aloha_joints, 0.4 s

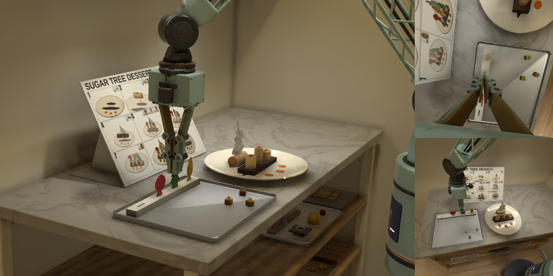R joints -20 36 100 0 44 135, 758 264 84, 0 0 -100, -91 42 0, 1. Torso joints 19. Base. Camera 583 1933 608, 6 -96 -26, -100 -7 4
[-0.348, 0.624, 1.747, 0.000, 0.773, 2.356, 0.01, 0.019, 0.000, 0.000, 0.000]

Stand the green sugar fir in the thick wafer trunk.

[-0.348, 0.597, 1.735, 0.000, 0.814, 2.356, 0.00, 0.019, 0.000, 0.000, 0.000]
